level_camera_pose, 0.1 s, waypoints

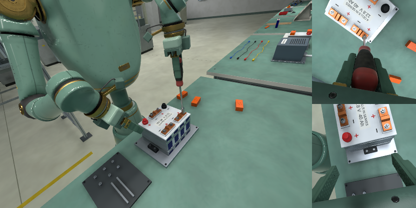R -137 304 347, 34 86 37, 73 0 -68, 94. L 52 200 468, 5 100 -6, 32 4 95, 30. Base. Camera 504, -9 57 82, 99 15 0
R466576337534586537573500432094 L513550367505600494532504595030 B500500500

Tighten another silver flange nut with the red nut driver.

R466576337535586537574500432094 L512550367506600494585498552020
